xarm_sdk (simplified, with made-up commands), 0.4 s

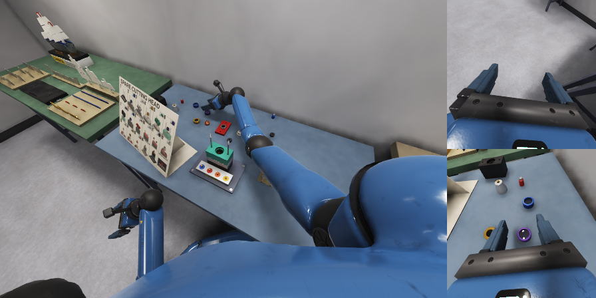R 837 -97 847, 56 62 -55, 74 -67 0, 61. L 320 365 752, 0 82 -57, 100 0 0, 94. Base. Camera 102 -18 1396, 58 -14 -80, -24 -97 0
right.set_servo_cartesian([836.6, -97.0, 847.0, 179.9, -56.8, 48.1])
right.set_gripper_position(550)
left.set_servo_cartesian([320.3, 365.0, 752.3, 179.6, -54.9, 90.2])
left.set_gripper_position(850)
base.move(0.0, 0.0, 0.0)

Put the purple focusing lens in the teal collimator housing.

right.set_servo_cartesian([834.9, -96.9, 811.6, 180.4, -57.2, 47.6])
right.set_gripper_position(189)
left.set_servo_cartesian([320.3, 364.9, 752.0, 179.6, -54.9, 90.2])
base.move(-0.1, -0.1, 0.0)
